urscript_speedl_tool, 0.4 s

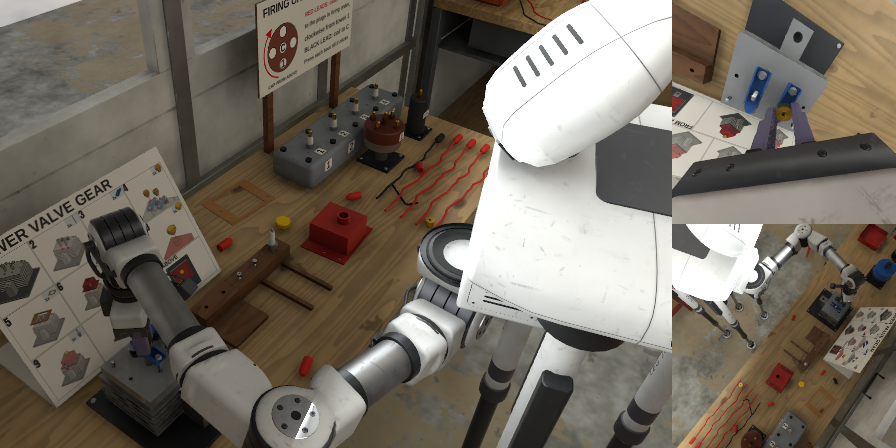R -266 789 628, 1 100 0, 11 0 -99, 22. Base. Camera 957, 3 64 76, 100 -5 0

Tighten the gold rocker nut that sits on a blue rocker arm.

speedl(in_tool([0.000, -0.001, -0.002, 0.00, 0.00, 1.49]), a=5)
rq_move(226)
set_base([0.000, 0.000, 0.000])
